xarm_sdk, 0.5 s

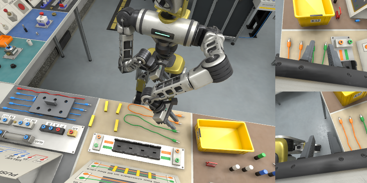R 222 99 157, -8 70 -71, 99 11 0, 34. L 428 198 122, 2 71 -71, 100 -3 0, 34. Base. Camera 826 156 877, -54 -21 -81, -39 92 2
right.set_servo_cartesian([221.6, 98.8, 156.5, 179.9, -44.9, 96.4])
right.set_gripper_position(264)
left.set_servo_cartesian([428.0, 198.1, 122.5, -179.9, -45.1, 88.1])
left.set_gripper_position(261)
base.move(0.0, 0.0, 0.0)

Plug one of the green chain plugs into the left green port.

right.set_servo_cartesian([221.6, 99.0, 156.5, 179.9, -44.9, 96.4])
left.set_servo_cartesian([461.2, 216.7, 38.4, -179.8, -45.1, 87.4])
base.move(-0.2, 0.0, 0.0)
